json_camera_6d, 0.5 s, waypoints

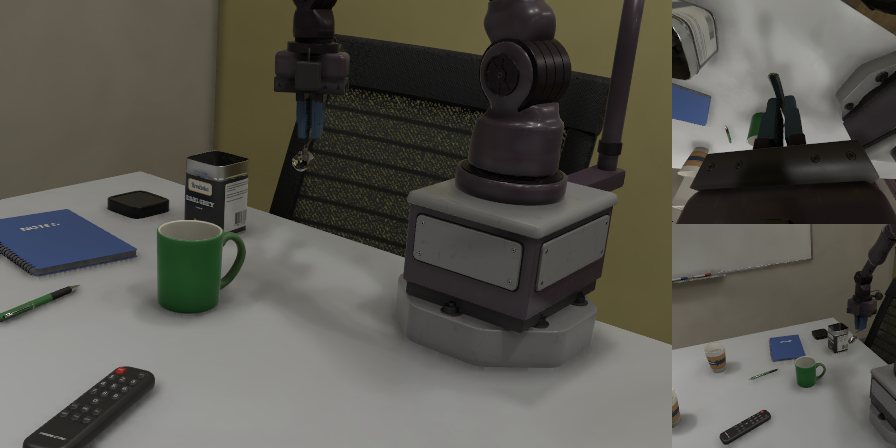R -35 -131 1336, -4 97 24, 99 7 -11, 7. Camera 479, 7 -95 -31
{"arm": {"position": [-0.035, -0.131, 1.336], "rotation": [0.122, -0.233, 0.965, 0.992, 0.066, -0.110], "gripper": 0.007}}

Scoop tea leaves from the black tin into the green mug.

{"arm": {"position": [-0.053, -0.166, 1.370], "rotation": [0.518, -0.398, 0.757, 0.854, 0.188, -0.485], "gripper": 0.000}}
